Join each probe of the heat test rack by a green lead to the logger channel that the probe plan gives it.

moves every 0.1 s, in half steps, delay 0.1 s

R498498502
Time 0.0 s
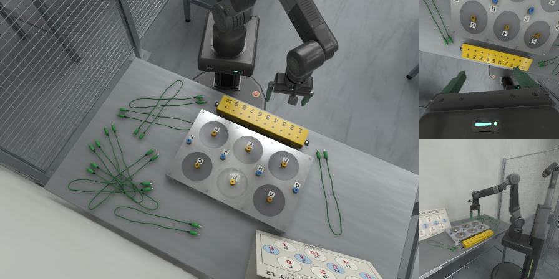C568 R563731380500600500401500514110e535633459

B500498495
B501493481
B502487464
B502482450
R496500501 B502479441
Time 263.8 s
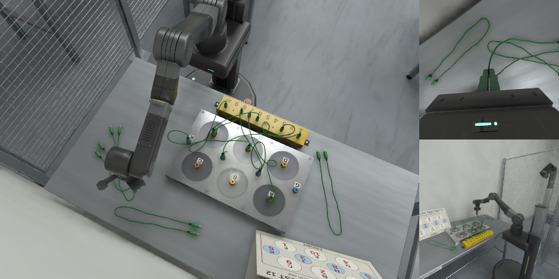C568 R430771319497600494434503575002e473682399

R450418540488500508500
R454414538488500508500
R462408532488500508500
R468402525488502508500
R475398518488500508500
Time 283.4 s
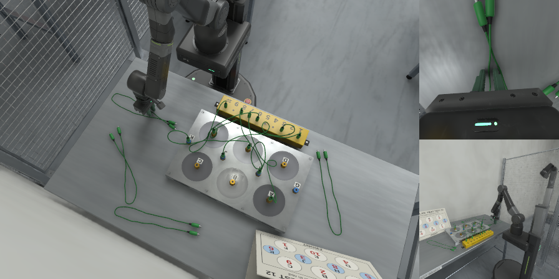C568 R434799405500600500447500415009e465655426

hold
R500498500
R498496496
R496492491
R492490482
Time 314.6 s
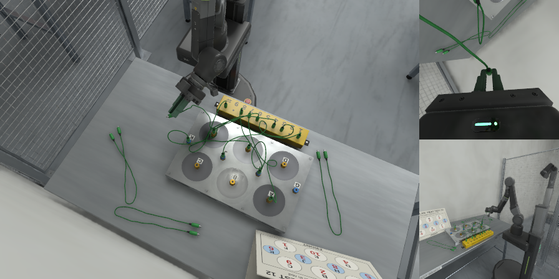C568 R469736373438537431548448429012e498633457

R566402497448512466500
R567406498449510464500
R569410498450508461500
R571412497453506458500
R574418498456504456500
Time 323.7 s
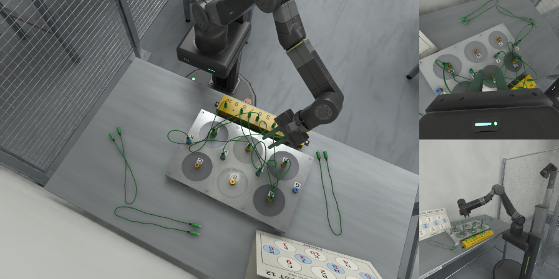C568 R543741347439578487445469577025e542657429

R371488520544478511500
R368492519545480508500
R368496519545480504500
R368498519547482501500
R369498521546484499500
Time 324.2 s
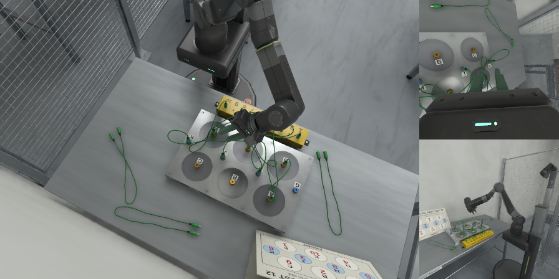C568 R507739352434574506434438543025e526652427

R371502520544484496500
R371502520544484491500
R371506520543484489500
R371508520540486487500
R373510520538486483500
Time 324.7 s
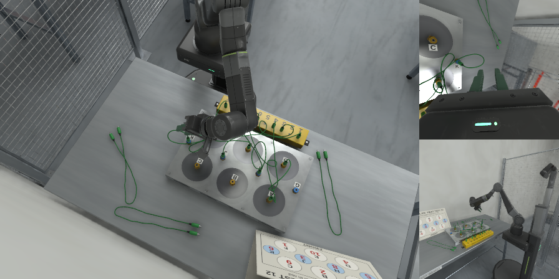C568 R471740358436572527426433503025e510652421

R373514520538486481500
R374520521537486479500
R376526521534486478500
R378532517533484476500
R381542518532484475500
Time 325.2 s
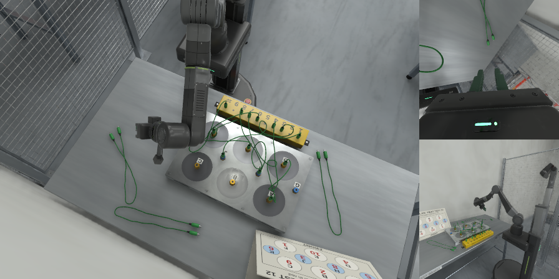C568 R436745363445571545416453472025e490659413

R387556517530484474500
R395570516528486474500
R412588513527488477500
R432604510522490481500
R456602509518494486500
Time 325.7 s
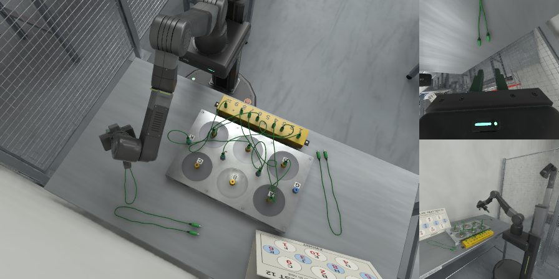C568 R406763367457568559414487452025e469678402

R479586507512498492500
R493564503507498497500
R499542503504498498500
R501526502502500499500
R501514502
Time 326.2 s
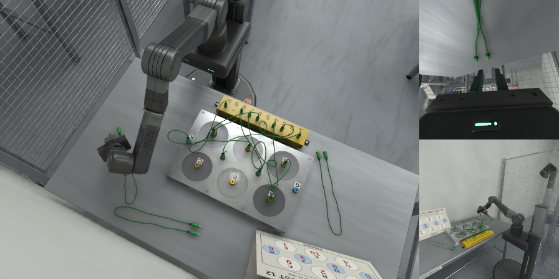C568 R399785369460564565414500448025e462695395

R501506502
R501502502
hold
hold
hold
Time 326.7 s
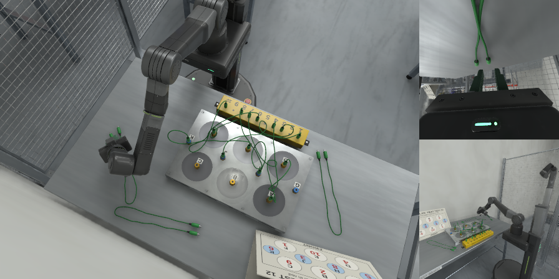C568 R399787369460564566414500448025e462697394

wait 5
R503498501
hold
hold
hold
R499502507
R495506513
R491510519
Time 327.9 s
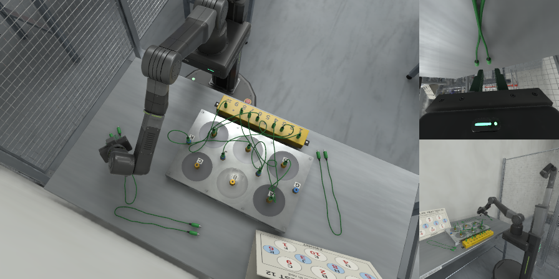C568 R399787369460564566414500448025e462697394

R488514523
R486518524
R487522521
R490524517
R494524516
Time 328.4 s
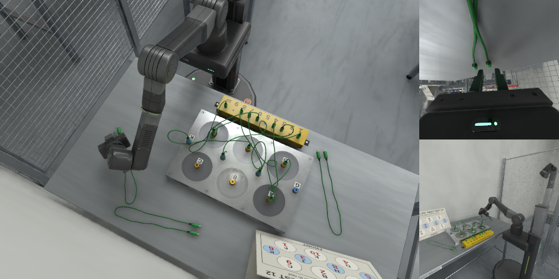C568 R396793375460564566414500448025e459697395

R496518511
R498510505
R501506502
hold
R500502500
